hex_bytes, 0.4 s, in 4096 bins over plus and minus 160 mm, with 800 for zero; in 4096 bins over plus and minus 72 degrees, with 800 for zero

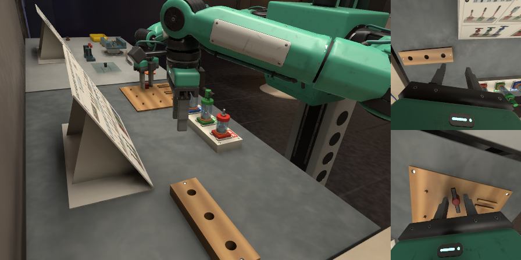R -193 435 1208, 0 100 0, 61 0 79, 38. L -15 268 538, 0 100 0, -22 0 97, 49. Base. Camera 453, 3 48 88, 100 -7 0

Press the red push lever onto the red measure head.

8017FC80980080B800CC68008008008008008008E0800800800
